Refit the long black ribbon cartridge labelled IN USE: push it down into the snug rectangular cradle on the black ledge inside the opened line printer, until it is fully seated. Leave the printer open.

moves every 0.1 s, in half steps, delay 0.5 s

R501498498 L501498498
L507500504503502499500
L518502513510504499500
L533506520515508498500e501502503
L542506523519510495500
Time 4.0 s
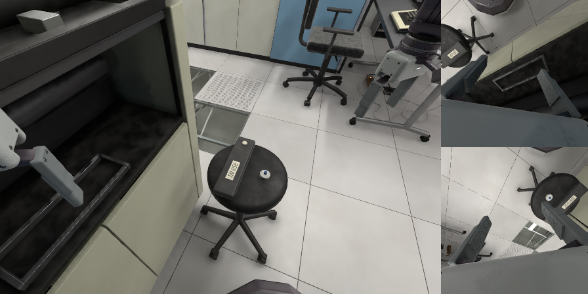C547 R603583359500600500408500461104e648492326 L442563279500600500408500461104e410475234

L549506527522512495500
L553508532525514494500
L555510536526514495500
L559512538526514495500
L559510538527516493500
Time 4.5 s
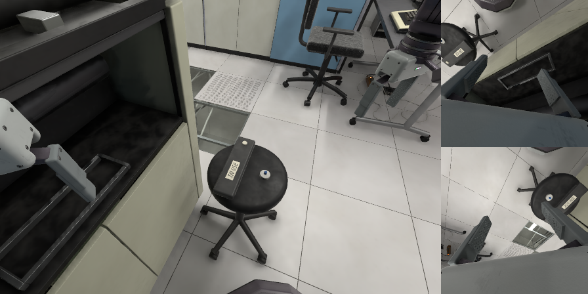C547 R603583359500600500408500461104e648492326 L447564283502600508406504465104e410476234

L558510540527516493500
L554508538527514493500
L556506539527514493500
L553504537526514495500
L548504533525514494500
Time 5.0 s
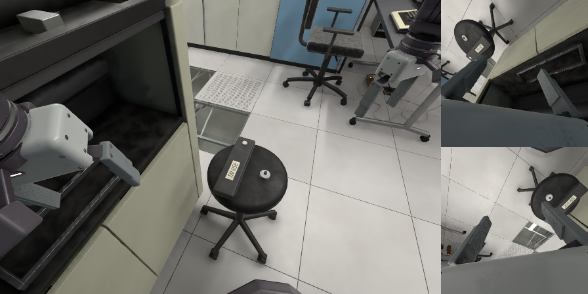C547 R603583359500600500408500461104e648492326 L461567292508596528403515479104e411482233

L541502529522512495500
L535502523519510495500
L526500516513506498500
L513498506507502500500
hold
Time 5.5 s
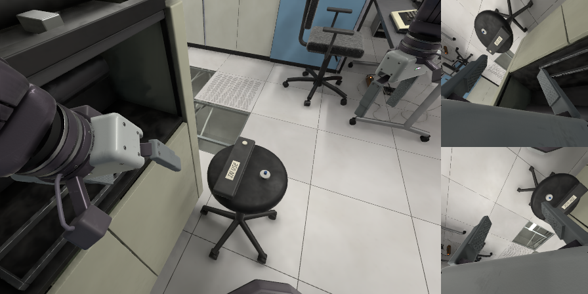C547 R603583359500600500408500461104e648492326 L474569301517587546403522495104e413490230

hold
hold
hold
hold
L500500496
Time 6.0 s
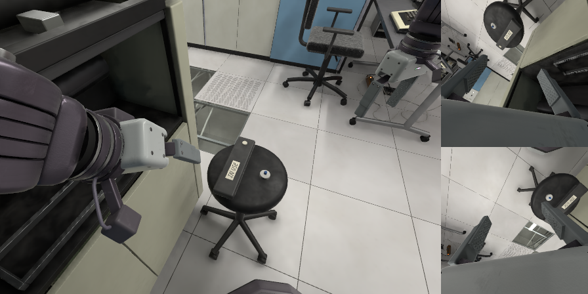C547 R603583359500600500408500461104e648492326 L479569305521582553403524501104e415494229

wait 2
L499498497500502500500
L502498501502506501500e498494508
L501496505504510505500
L505494510506514509500
L510492515507518511500
L514490520510526515500
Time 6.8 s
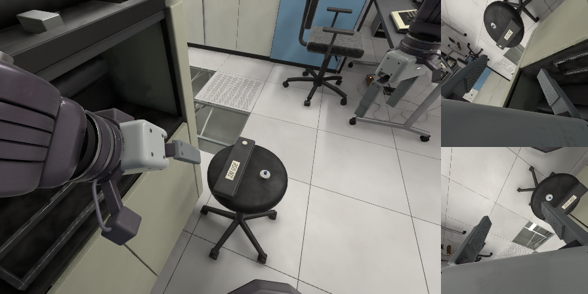C547 R603583359500600500408500461104e648492326 L479569305521582553403524502104e415494228

L516488524510530518500
L518488525511532521500
L519488526513532522500
L517490526513532522500
L516490528513532522500
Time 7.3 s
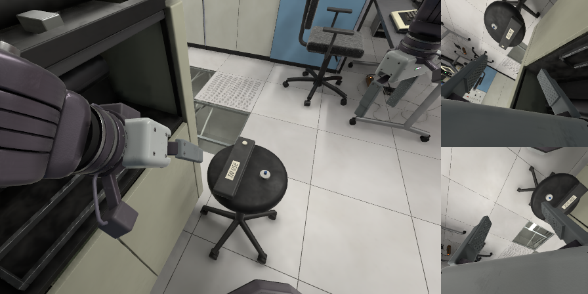C547 R603583359500600500408500461104e648492326 L481568308522581554403516516104e415494231

L514488527513532522500
L517488526513532522500
L515488525513532522500
L517488526513530522500
L515488525513530522500
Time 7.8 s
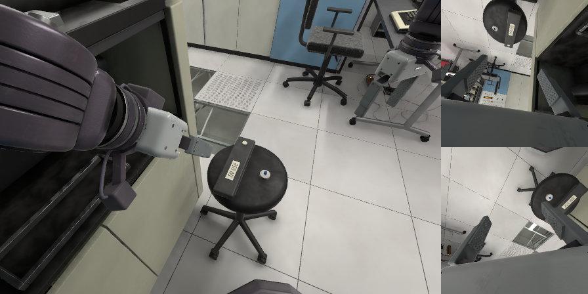C547 R603583359500600500408500461104e648492326 L485565315523579556410496542104e416496239

L515488525513530522500e509492536
L514488527512532523500e509494536
L514488527512532523500e510494534
L514488527513530522500e509494531
L514488527513530522500e509494531
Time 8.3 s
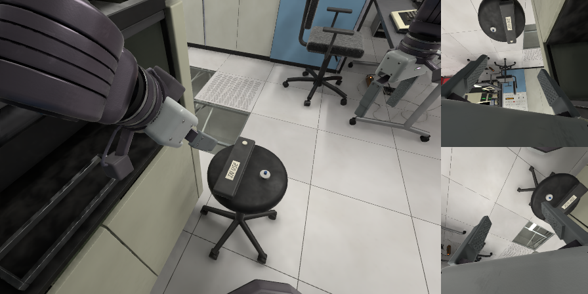C547 R603583359500600500408500461104e648492326 L489563322524578558427475563104e419496246

L514488527513530522500
L514488527513530522500
R499498497 L516486528514530523500
L516486528513530524500
L516486528513530524500
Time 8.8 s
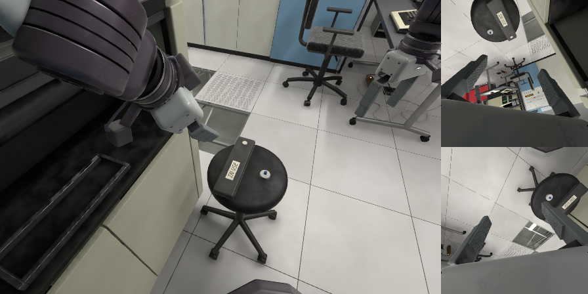C547 R603584359500600500408500461104e648492326 L493560330524576560452456576104e421495254

L516490528512530523500
L516490528513530522500
L514488527514528523500
L514486527513528524500
L514484527513528524500
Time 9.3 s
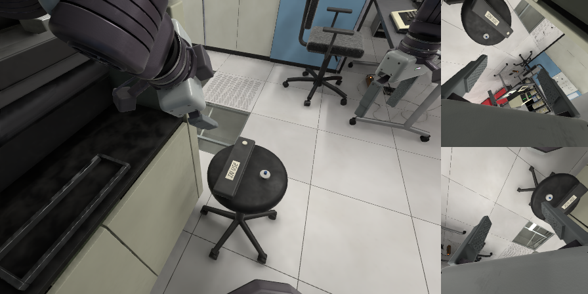C547 R603583359500600500408500461104e648492326 L496558337525575562483441579104e424494261

L514484527513530524500
L515486525513530524500
L514486527513530524500
L515488525514528523500
L515488525514528523500e515488525
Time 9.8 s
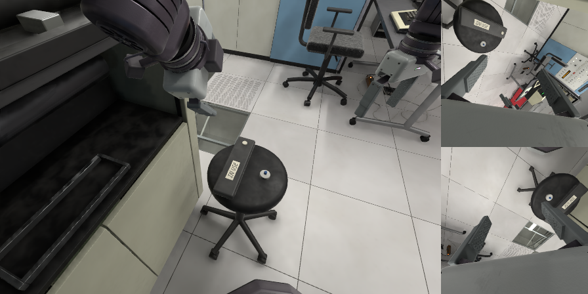C547 R603583359500600500408500461104e648492326 L500555345526573563516432572104e427492268

L515488525515528525500e516484528
L512486526513528524500
L511486528513528524500
L511488525513528524500
L513488524515528525500
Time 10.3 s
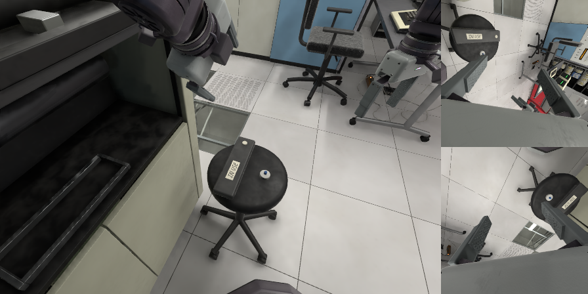C547 R604584359500600500408500461104e648492326 L504552352527571565546431556104e430490274

L515488525515526525500
L518488525515526525500
L518490525513526524500
L518490525515528525500
L516490524514528527500
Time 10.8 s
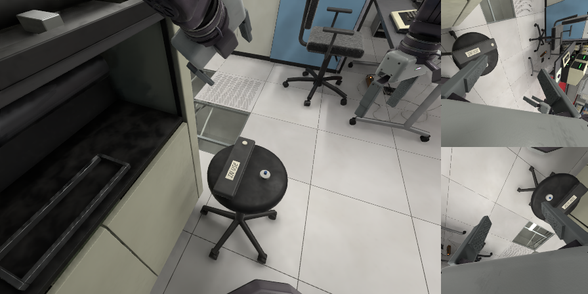C547 R604584359500600500408500461104e648492326 L507550359528570566571439534104e433486280

L515490525514528527500
L516484528515526525500
L515486525515526525500
L514484527514526527500
L514486527514526527500e526474527
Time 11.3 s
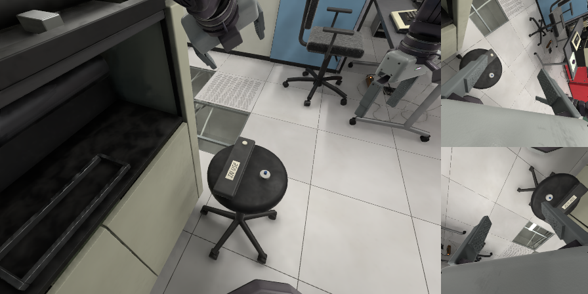C547 R604584359500600500408500461104e648492326 L512548366528568568589455509104e438483286

L514486527514526527500
L513486524515526525500
L510486522513522522500
L510490515509518520500
L506492513508514514500
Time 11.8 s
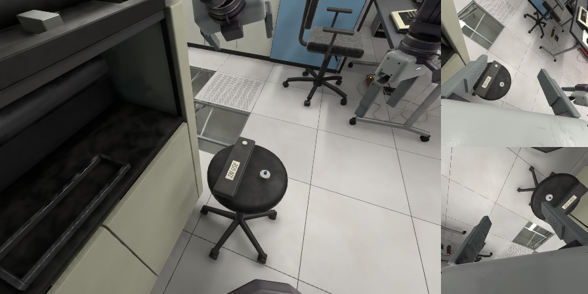C547 R603584359500600500408500461104e648492326 L516545373528566570596476484104e443478291

L506494509507510511500
hold
hold
L497498498500500500500
hold
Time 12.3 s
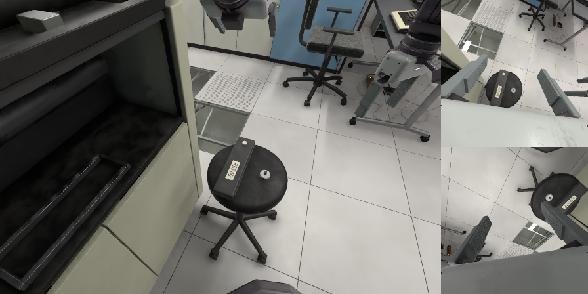C547 R604583359500600500408500461104e648492326 L519542379529565571594497465104e447473296

hold
R499500497 L500500496
R499504497 L500504496
R499510497e496516502 L500512496e503512502
R498518496e496524502 L498520496e503522502
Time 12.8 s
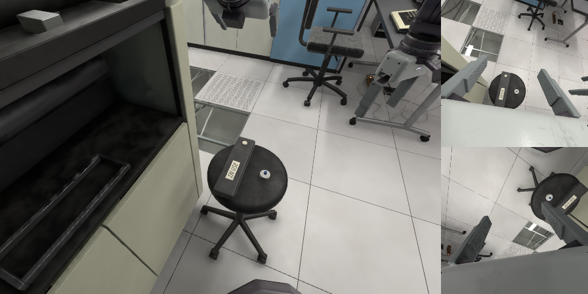C547 R604583359500600500408500461104e648492326 L519542380529564571593500463104e448473296

R498526496e496532502 L499526497e502530501
R499532497e496536502 L498530499e502536501
R499538497e496542502 L499538497e503542502
R499544497e496546502 L499546497e503548502
R499550497e495550501 L499550497e503552502
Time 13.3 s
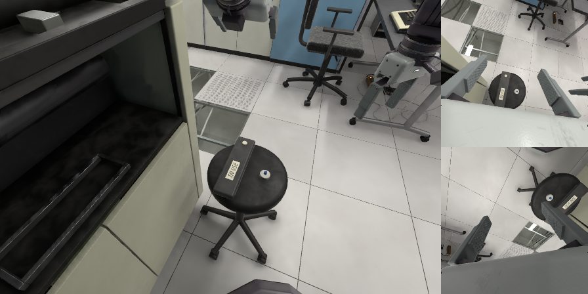C547 R604586359500600500408500461104e648494326 L519545380529564571593500463104e448475296

R499552497e495552501 L498552496e503552502
R499550497e495550501 L500548496e502550501
R499540497e496544502 L499540497e502544501
R499538497e496544502 L499538497e503544502
R499538497e496544502 L499540497e502544501
